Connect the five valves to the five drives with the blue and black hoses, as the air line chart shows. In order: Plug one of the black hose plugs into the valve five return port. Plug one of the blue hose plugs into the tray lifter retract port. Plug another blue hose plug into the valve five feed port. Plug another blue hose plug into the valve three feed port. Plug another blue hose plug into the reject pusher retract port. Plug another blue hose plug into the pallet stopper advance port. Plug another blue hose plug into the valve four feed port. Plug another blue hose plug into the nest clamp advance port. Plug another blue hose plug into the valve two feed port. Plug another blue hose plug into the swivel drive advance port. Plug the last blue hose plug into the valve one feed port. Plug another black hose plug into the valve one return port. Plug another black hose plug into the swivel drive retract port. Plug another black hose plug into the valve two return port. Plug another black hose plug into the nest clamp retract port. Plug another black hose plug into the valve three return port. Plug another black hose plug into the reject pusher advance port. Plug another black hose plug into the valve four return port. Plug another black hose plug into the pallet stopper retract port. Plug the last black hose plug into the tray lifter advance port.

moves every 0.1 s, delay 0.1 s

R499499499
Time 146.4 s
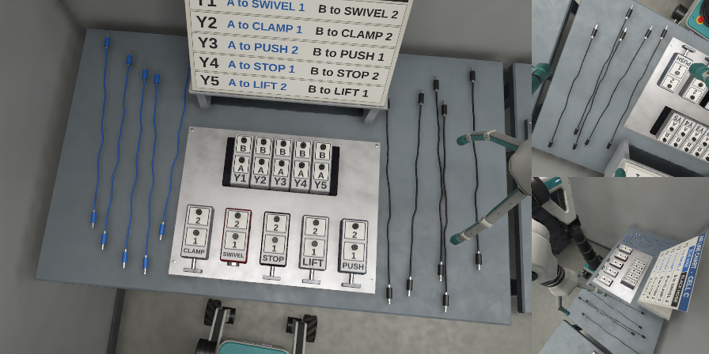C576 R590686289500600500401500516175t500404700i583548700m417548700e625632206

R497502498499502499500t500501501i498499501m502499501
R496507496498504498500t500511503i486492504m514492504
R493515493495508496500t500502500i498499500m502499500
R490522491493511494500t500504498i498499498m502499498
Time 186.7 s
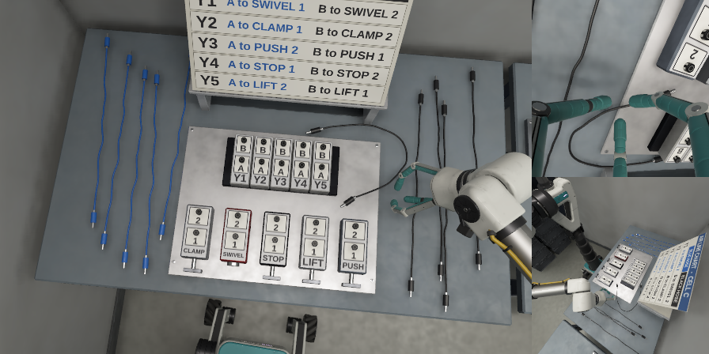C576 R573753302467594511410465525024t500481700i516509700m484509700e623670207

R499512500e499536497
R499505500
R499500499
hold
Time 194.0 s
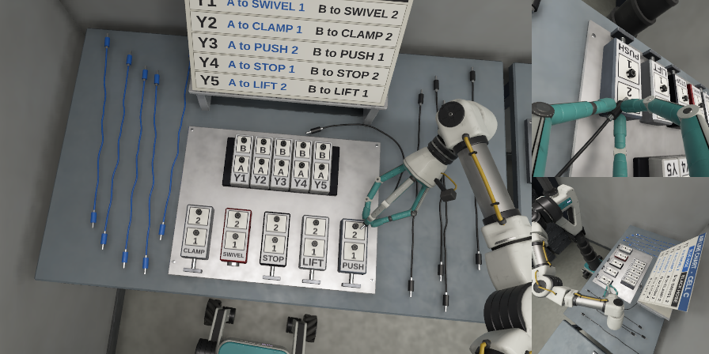C576 R556757289442560445419464546008t500487698i507504698m490506699e599689239

R498504499
R498504499
hold
R498503498i496498499
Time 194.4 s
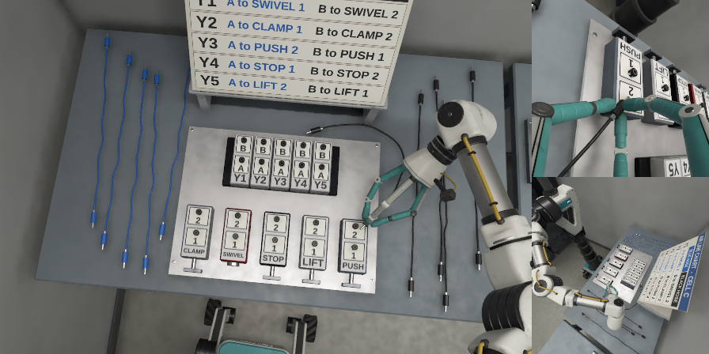C576 R556757289442560445419463546010t500487698i509504698m491506699e599689240

Rm502495498
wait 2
R498504498t501507498i489494496m507493497
R499505498t501509498i487493495m509492497
Ri488493495m509492496
hold
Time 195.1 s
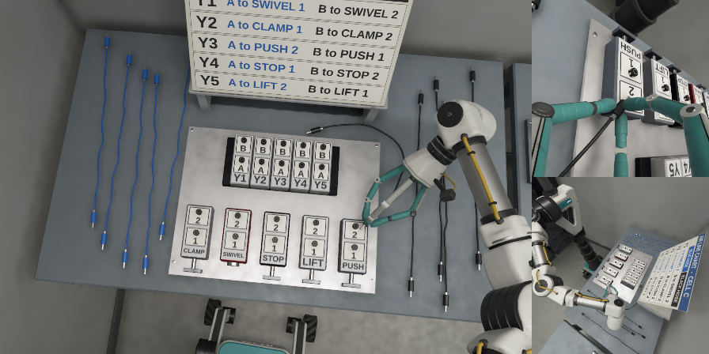C576 R556758289442560445419463546009t500488699i510505698m492506698e598689240

Rt501508497
Rt501508497m507491496
R498504498
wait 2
R498503498t501504499i493496498m503496499
R498502498t500501500i500500501m500500501
Rt500499500i501501500m499500500
hold
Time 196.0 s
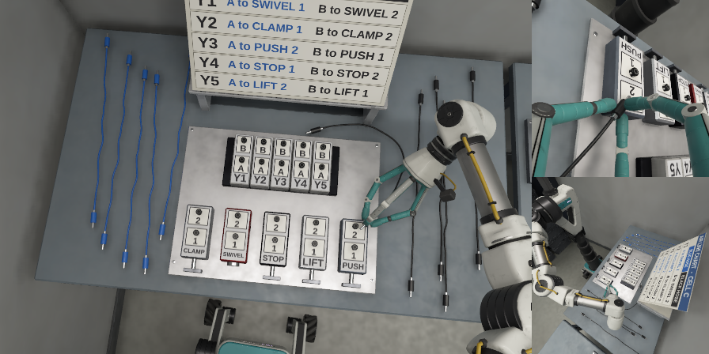C576 R556758290442560445419463546012t500487699i512506698m492508699e598690240

hold
hold
hold
Rt500502501i503503502m501498501
hold
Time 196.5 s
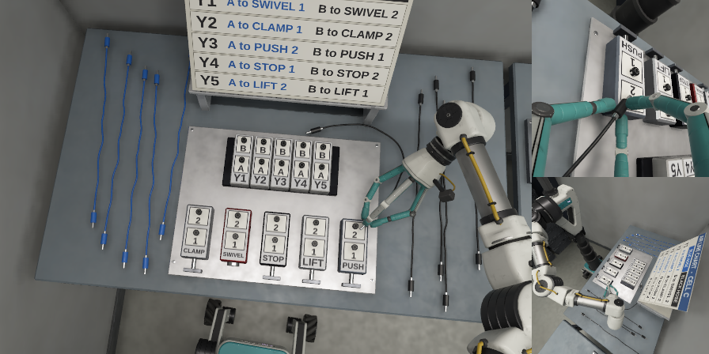C576 R556758289442560445419464546013t500487699i513507698m491507698e598690240

R499499498t500503501i502502501m502497501
R499497498t500505500m498500500
R499493498t500501499i498499499m501498499
R498489498t500506497i491495497m510494496
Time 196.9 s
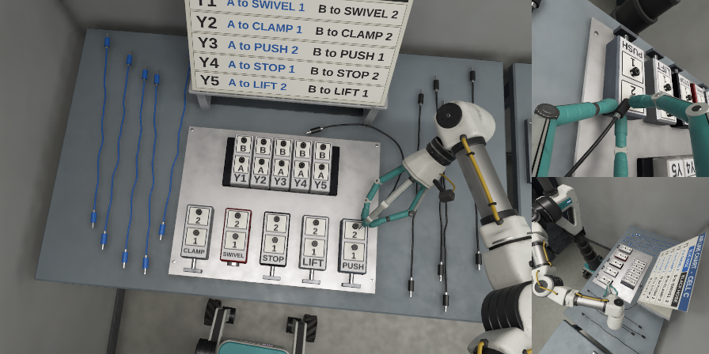C576 R556758289442560445419464546014t500490700i516509699m490506700e599690240

R498484498i491495497m512494496
R498481498t500506498i492495498m511494496
R499478499t500507498i491495497m510494496
R499478500t500508497i489495496m511493495
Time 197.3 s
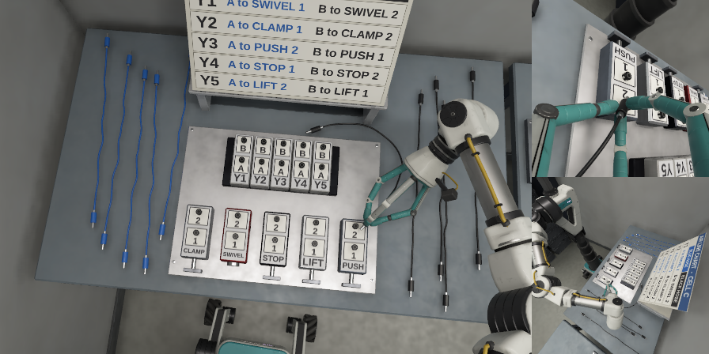C576 R556754289442561445419464546008t500492698i513507699m493504699e600688239

R499482500t500509497i488494496m512493495e501491502
Rm512492495
hold
hold
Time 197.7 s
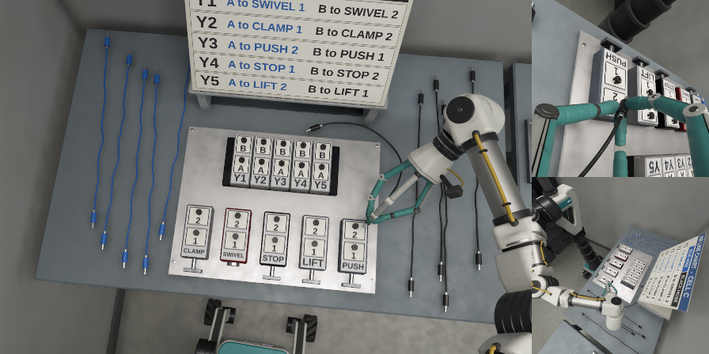C576 R556748289442561445419464546007t500492698i512507699m493504699e602685238

hold
R504496493501500499500
R510493486502499498500
R519488476504499497500
R525485470505499496500
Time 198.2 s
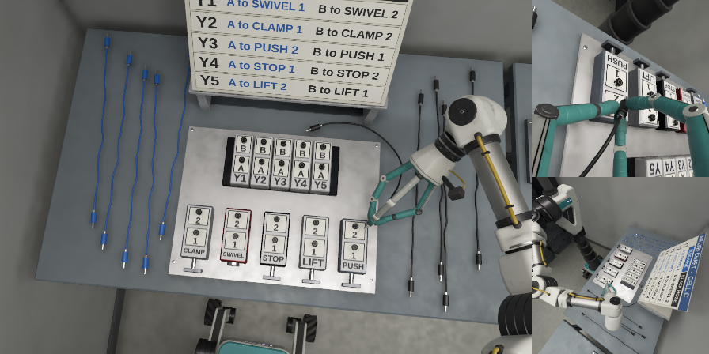C576 R557748288443561446418464545007t500492698i512507699m493504699e604685236

R527483465506499496500
R528482464506499496500
R527482464506499496500
R527483465505499495500i488493495
